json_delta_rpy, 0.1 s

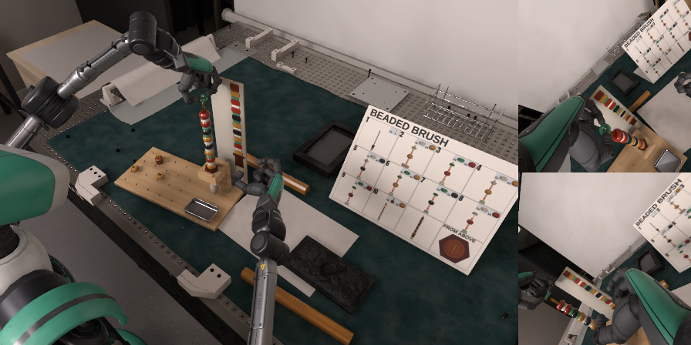R 568 -154 1075, 13 99 0, 99 -13 0, 28, tips 16 17 107, 16 77 108, 6 44 74, -10 40 66, -22 39 60. L 595 12 1168, 0 0 -100, -99 13 0, 8, tips 18 -31 106, 18 -63 108, 6 -45 65, -10 -42 58, -22 -41 52. Base. Camera 116 -598 1706, 52 47 -72, 66 -75 -1

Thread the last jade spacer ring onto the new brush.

{"left": {"position": {"x": -0.6, "y": -0.1, "z": -3.2}, "grip": 0.00}}
